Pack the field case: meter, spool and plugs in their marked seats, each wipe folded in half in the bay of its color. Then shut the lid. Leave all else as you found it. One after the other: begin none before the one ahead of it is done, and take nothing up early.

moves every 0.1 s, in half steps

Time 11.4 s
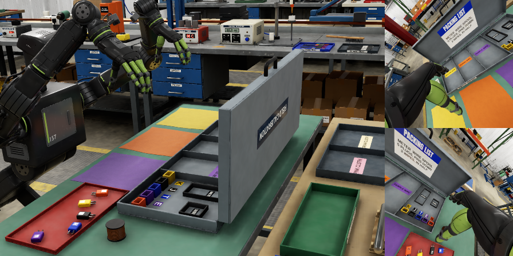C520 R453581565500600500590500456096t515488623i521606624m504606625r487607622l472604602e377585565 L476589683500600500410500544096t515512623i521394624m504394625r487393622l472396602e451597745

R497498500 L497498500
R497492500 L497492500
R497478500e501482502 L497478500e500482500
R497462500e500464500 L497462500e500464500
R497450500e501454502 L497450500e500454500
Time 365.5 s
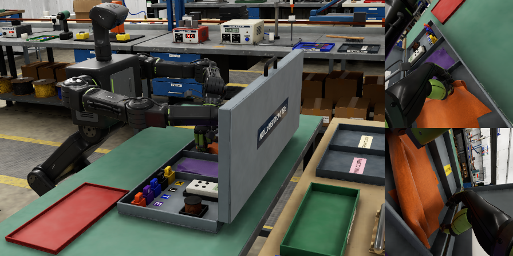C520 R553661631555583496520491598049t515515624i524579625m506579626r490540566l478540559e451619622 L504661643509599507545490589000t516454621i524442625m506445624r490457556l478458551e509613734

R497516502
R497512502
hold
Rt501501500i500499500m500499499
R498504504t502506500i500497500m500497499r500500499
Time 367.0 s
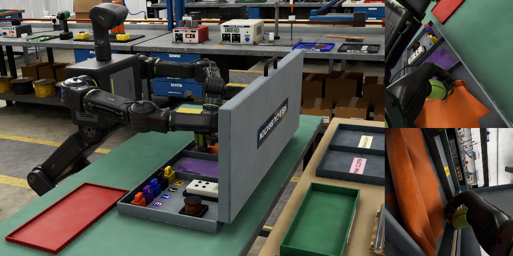C520 R554664634558581505518481597000t517548618i522557623m506555621r490541558l479541553e453623625 L504661643509599507545490589000t516454621i524442625m506445624r490457556l478458551e509613734

R499502508513498497500t500505499i500495499m500496500r500501498l500501498
R499502508513498497500t498490505i501501502m500502503r500499509l500498507
R495502509514496499500t498490505i501501502m500503503e534490559
R495502509t499490504i501502502m500504502e529488553
Rt500504499i500500499m500497499r500501501l500500501e512496521
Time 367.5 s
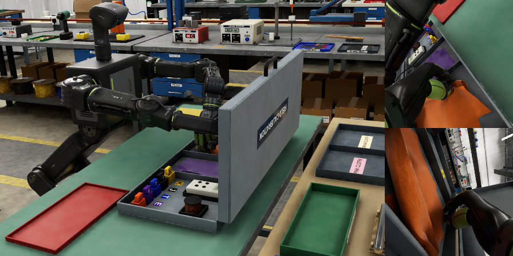C520 R555664636559579516515470594002t514539623i524556625m506556625r490540566l478539559e459622635 L504661643509599507545490589000t516454621i524442625m506445624r490457556l478458551e509613734

R495498504i499499499r500500497l501501497e490506485
R492492503t502505499m500497499e479510463
R490484500t501499501i500501501m500501501r500500499l501500499e475506459
R488476502t500492501i501505501m500506501r500500502l500500502e477502462
R486474501t500486502i501509501m500511501e478498466
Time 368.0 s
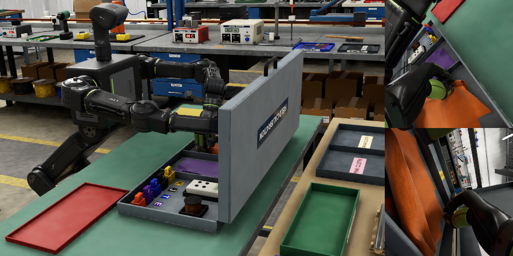C520 R553661636559579515515470594004t515539623i523558625m506557625r490540564l479539558e454623626 L504662643509599507545490589000t516454621i524442625m506445624r490457556l478458551e509613734

R487468503t500490501i500505501m500507501l500500502
R488474502t500488501i500509501m500510501r500500501
R491480502i500507500
R494488502
hold
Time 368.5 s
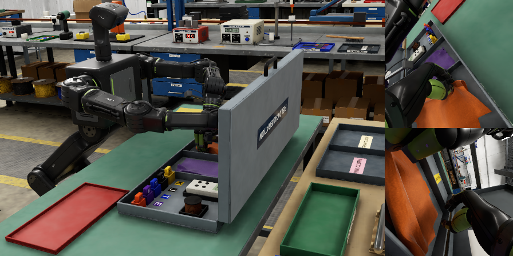C520 R552656636559579515515470594030t515525625i524570625m506569626r490540566l479539559e450621621 L504661643509599507545490589000t516454621i524442625m506445624r490457556l478458551e509613734

R497496502
Rt500499500
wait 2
R502504499494500499500t500498500i500502500m500503500
R505510493484502500500t500495500i500505500m500506500
R507516489477504500500t500493500i500506500m500507500
R509520485474504500500
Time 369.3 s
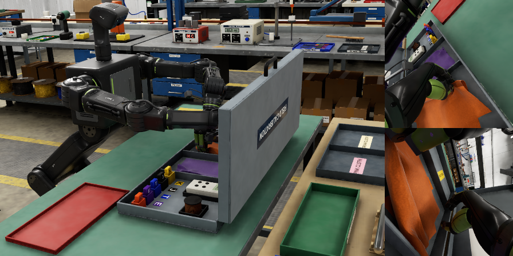C520 R553659633559580507517479596039t515520625i524574625m506574626r490540566l479539559e451620621 L504661643509599507545490589000t516454621i524442625m506445624r490457556l478458551e509613734

R507522489479502499500
R505518496487502500500i500501500
R500514500
R497512502
R497510502
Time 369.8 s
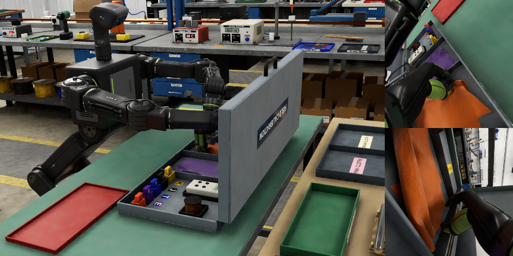C520 R554664631559581498518489598044t514517624i524576625m506576626r490540566l479539559e452621623 L504661643509599507545490589000t516454621i524442625m506445624r490457556l478458551e509613734

R497510502
R498510504500500500500
Rt503502500i500499500m500498499
Rt503501500i500499500
R499510506503500500500m500499500
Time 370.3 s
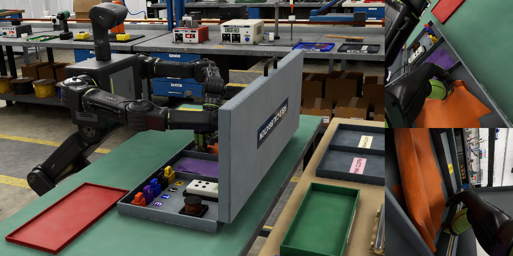C520 R554664631560580497518490598043t513518624i523576625m506575625r490540566l479539559e452621623 L504661643509599507545490589000t516454621i524442625m506445624r490457556l478458551e509613734

Rt503509499i500496499m500497499r500501499
R499508508503498500500t504518497i500492499m500492498r500500497l500500498
R500508510503498500500t505528493i499487498m500488496
R499508508506500501500t505526492i499486497m499487496r500500497l501500497
R498508504t502518494i499487498m499490498r500500497
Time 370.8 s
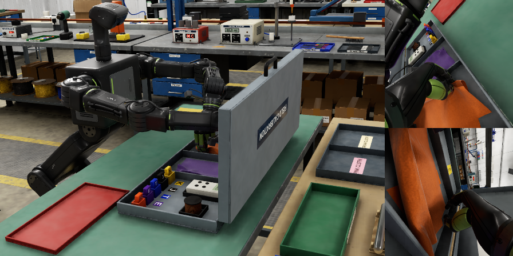C520 R555664633560580501517486597007t517542618i522566624m506563621r490540563l479539557e452622624 L504661643509599507545490589000t516454621i524442625m506445624r490457556l478458551e509613734

R498506504503500500500t501508498i500490498m500493499r500500497l501500498
Rt500500502m500497501r500500497l500500498
Rt498478508i502507503m501509505r499500505l499500503
Ri502509503r499501505l499501504
R494506499t498482505i503510504
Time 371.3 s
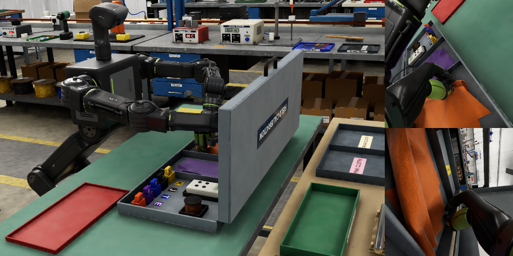C520 R555664634560580502517484597013t515535622i523562624m506564625r490540564l478539558e452622624 L504661643509599507545490589000t516454621i524442625m506445624r490457556l478458551e509613734

Rt500490502i503510503r500500502l500500502
Rt501492502m500501500
Rt501494501i502507501
R498508504t502494501i502507501 L500498500t501488495i497510496m500506497r500501502l500501501
R498504501 L499498498t499503500i499502499m500498500r500502506l501502505
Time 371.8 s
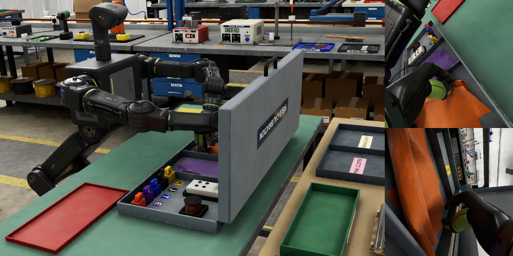C520 R555664634560580502517484597025t514528624i524569626m506567626r490540566l478539560e452622624 L504661643509599507545490589000t516454621i524442625m506445624r490457556l478458551e509613734

R498500501 L498498497t499522503i500488500m501485502r500503507
R497494502i501502500 L496496498t498516503i500495500m501491502r500501507l501502506
R497490502500500500500i500500499 L496494498t499525502i500484500m500482501l500501504
R496484501t502497501i499496499 L496492498t500514500i500490500m500489500r500500502l500500503
R497482502503500500500t500501500i498496499 L497490500t500509500r500500502
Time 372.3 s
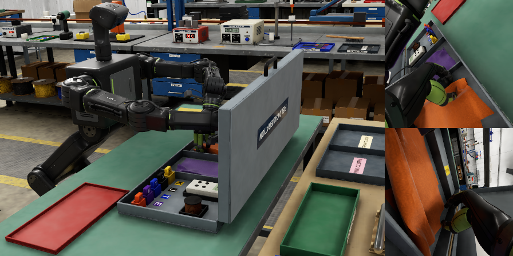C520 R555663634560580502517485597031t516523625i525571626m506567626r490540566l478539560e452621623 L504661642509599507545490589030t515476624i524430625m506433625r490460565l479461559e508613733

R497484502504500499500t500497500i499502500m500506500 L496484498m500490501
R498486501508502501500t499498500 L493478495m500491501
R497488500511502501500t499497500i500504500m500505500 L493474495m500492501
R498488504516502500500t500494500i500507500m500507500 L493466501m500499500e498478497
R498490504516504500500t500496500i500504500m500504500 L490460510m500502500
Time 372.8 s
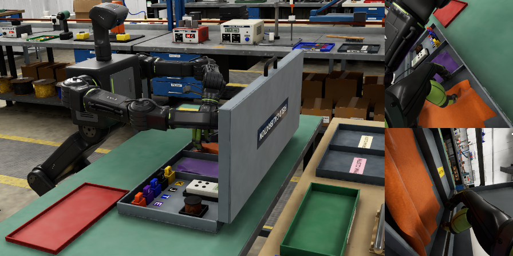C520 R555659634560580508519476595040t515520625i524574626m506574626r490540566l478539560e453621625 L503655641509599507545490589044t515482624i524425625m506421625r490460566l479461559e508610733

R499490506517504502500t500490500i500510500m500510500 L483460524m500503500
R500488503517504502500t500496500i500503500m500503500 L476464534
R499488506516502500500t500489500i500511500m500511500e525488541 L475468540m500501500
R497490505516502500500t500496500i500503500m500503500e527486547 L477468541m500501500
R495492507510502500500t500490499i500510499m500510499e519490533 L475468540
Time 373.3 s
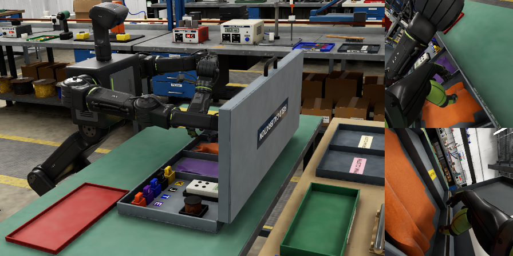C520 R556657634559579518521463591060t515510625i524585626m507585626r490540566l478539560e458619633 L498647648510599507545490589042t515482624i524425625m506424625r490460566l479461559e511603740

R495498504506502501500 L474474538
Ri500505500m500505500 L483482524
R494498502
L498496501
hold
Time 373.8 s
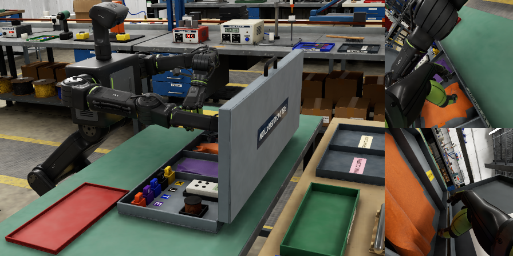C520 R556657635559578521523460589075t515502624i524592625m507592626r490540566l478539560e458619634 L494643654509599507545490589042t515482624i524425625m506425625r490460566l479461559e512601745

hold
hold
R500500500497506500500e476520460
R500504503499512498500e453534425
R497502502500514497500e452532433 L498500501
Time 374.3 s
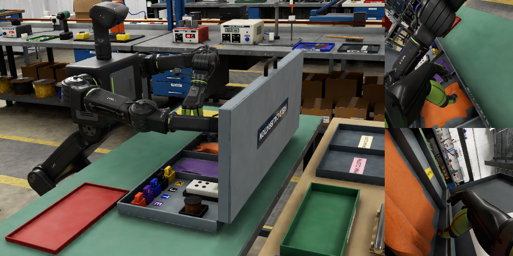C520 R556658635560578517527460588075t515502624i524592626m507592626r490540566l478539560e453623626 L495642654509599507545490589042t515482624i524425625m506425625r490460566l479461559e512601745

R497508505502514499500
R499506506500514497500
R501510504499512498500
R500512503
R498510504
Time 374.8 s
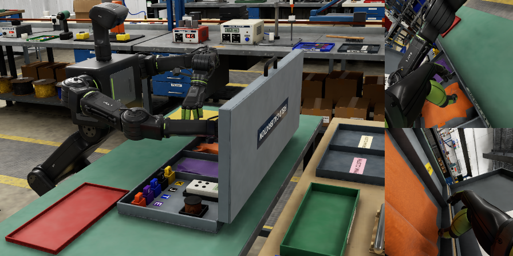C520 R557660635562577511535460585075t514502624i524592626m507592626r490540566l478539560e447627619 L494642654509599507545490589042t515482624i524425625m506425625r490460566l479461559e512602745

R497508502
R498508501
R500506503t503499501
R501506507
R503506513t504498501
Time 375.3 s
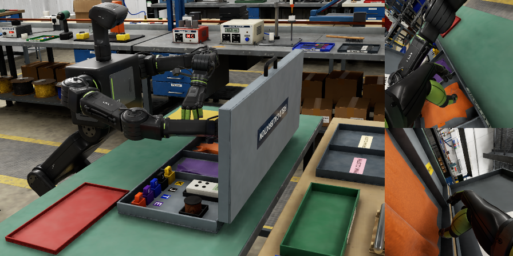C520 R557660636562577510535461585075t512502624i524592626m507592626r490540566l478539560e447627619 L494642654509599507545490589042t515482624i524425625m506425625r490460566l479461559e512602745

R505506519t505499500
R506506523t506500500
R507506528t507501500
R506506531t508501501
R506506531t508502501
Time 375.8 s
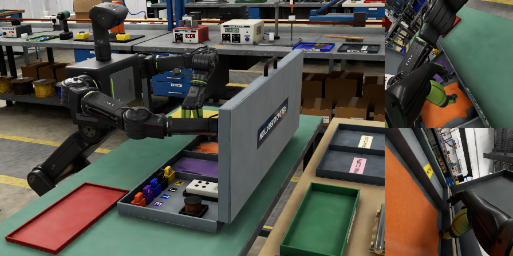C520 R559660641562577510535461585077t511500624i524592626m507592626r490540566l478539560e449627620 L494643654509599507545490589042t515482624i524425625m506425625r490460566l479461559e512602745

R504506528t509502501
R503506526t510503501
R499506518t510503500
Rt510503500
Rt510502500
hold
R498506507
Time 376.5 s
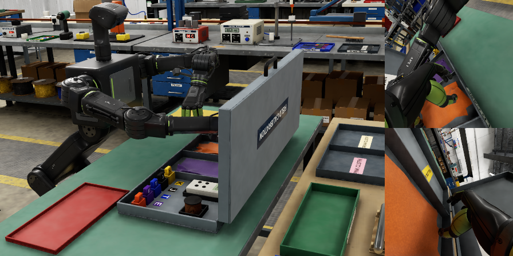C520 R560660644563577510535461585074t514503624i524592626m507592626r490540566l478539560e449627621 L494643654509599507545490589042t515482624i524425625m506425625r490460566l479461559e512602745

R499506508t509500500
R500506513t510499500
R502508519
R503508523
R504508525
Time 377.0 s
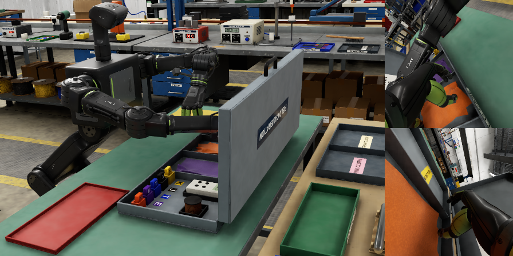C520 R560660646563577510535461585075t515502624i524592626m507592626r490540566l478539560e450627622 L494642654509599507545490589042t515482624i524425625m506425625r490460566l479461559e512602745

R504508525t509500501
R503508526
R503508526
R503510523
R502510522t509503501
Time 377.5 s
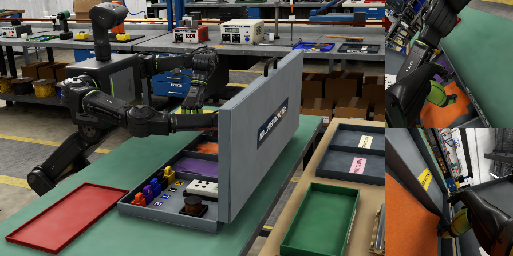C520 R562660651563577510535461585077t515500624i524592626m507592626r490540566l478539560e451626624 L494642654509599507545490589042t515482624i524425625m506425625r490460566l479461559e512602745

R501510517
R500510516t509504500
R499504508
R497496505
R496484501
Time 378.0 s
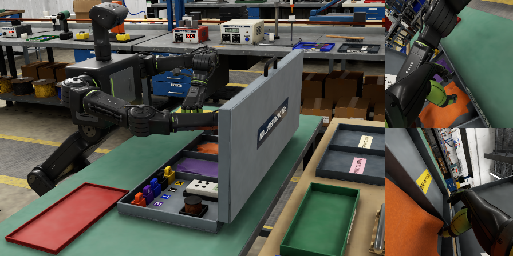C520 R562659653562578510535461585073t519504625i524592626m507592626r490540566l478539560e452626624 L495643654509599507545490589042t515482624i524425625m506425625r490460566l479461559e512602745

R493474498
R488460494t497499500
R483454491t493498500
R483458491t493498500
R485470494t495499500
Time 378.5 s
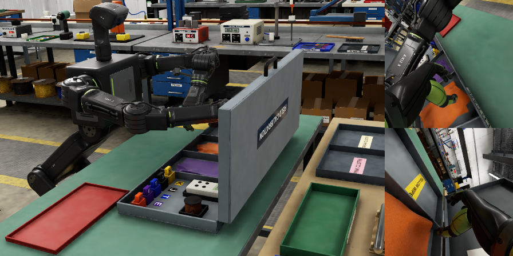C520 R560651651562577511535460585075t517502625i524592626m507592626r490540566l478539560e449622619 L494642654509599507545490589042t515482624i524425625m506425625r490460566l479461559e512602745

R492482496
hold
hold
R497498502
hold
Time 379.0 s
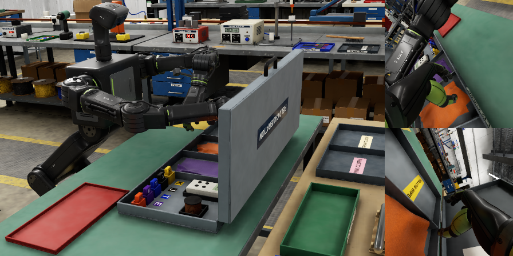C520 R559648651562577511535460585075t515502625i524592626m507592626r490540566l478539560e448621618 L495643654509599507545490589042t515482624i524425625m506425625r490460566l479461559e512602745

L498498501502500499500t500501500i500499500m500499500
R497500500 L502500509502500493500
R496504498501500502500 L506500521503502488500t500502500i500498500m500498500
R495506497502500503500 L509504534507504479500
R493508498501498504500 L512506544509504473500t500502500i500498500m500498500
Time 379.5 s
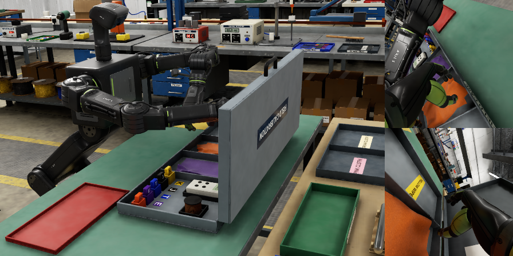C520 R558650650561578512535460584075t515502625i524592626m507592626r490540566l478539560e448621618 L496643658518598510545483588045t515483624i524423625m506423625r490460566l479461559e512599747

R493510498501498504500 L513506546509506470500
R493510498501500504500 L516508546509506470500t500502500i500498500m500498500
R492510499501500504500 L520512541509506473500
R492510499 L525518534507504477500e502486519
R491510502501500502500 L533524522504502486500
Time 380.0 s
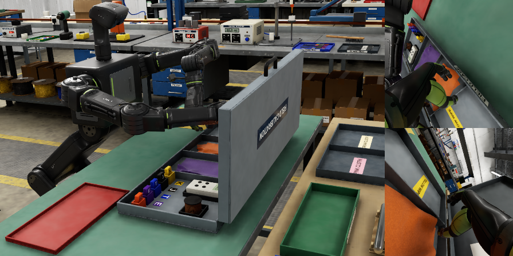C520 R556653649558580513536460584075t515502625i524592626m507592626r490540566l478539560e448622618 L503647670544588516542464583049t515485624i524421625m506421625r490460566l479461559e513594753

R492508503 L540528515502502493500
R492512506 L540536509502502496500
R491510507 L539536505500500497500
R491510507 L525536503
R492508506 L508530501
